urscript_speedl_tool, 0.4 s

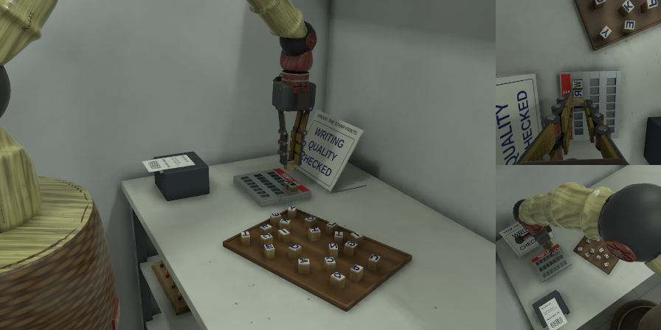R 99 433 1150, -4 100 -3, -90 -5 -42, 19. Base. Camera 531, 0 37 93, 100 0 0

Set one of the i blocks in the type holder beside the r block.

speedl(in_tool([-0.024, -0.003, 0.063, -0.05, 0.00, 0.05]), a=5)
rq_move(237)
set_base([0.000, 0.000, 0.000])
